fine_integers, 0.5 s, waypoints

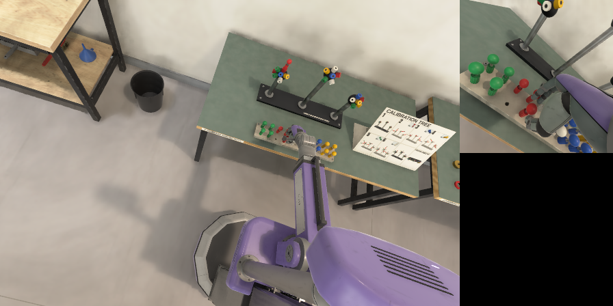R 631 95 806, 0 0 -100, 100 8 0, 33, tips 15 23 122, 24 72 123, 6 71 122, -9 32 79, -18 32 70. Base. Camera -55 449 1960, 38 -7 -92, 31 -93 20
63127,9534,80591,21300,23091,65,3340,1506,2318,12151,2351,7179,12255,605,7137,12236,-881,3159,7850,-1828,3238,7006,0,0,0

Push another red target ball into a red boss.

63176,9481,79743,21268,23107,50,3394,1518,2298,12137,2350,7174,12256,608,7132,12238,-870,3120,7752,-1821,3212,6991,0,0,0
